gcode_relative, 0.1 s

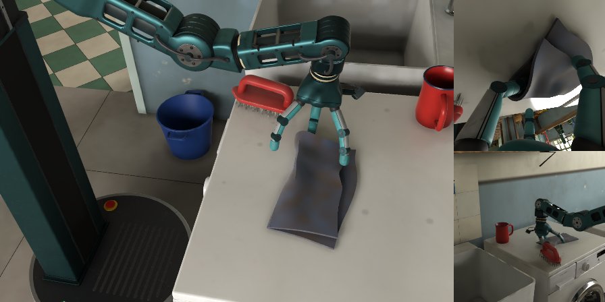R 611 -45 21, -11 -46 -88, 4 -89 45, 97, tips 0 -7 152, 73 42 152, -68 39 152. Camera 672 -850 807, -20 68 -70, 97 22 -7

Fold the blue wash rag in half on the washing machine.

G91 G1 X0.0 Y0.0 Z0.0 A0.0 B0.0 C0.0 S91.1
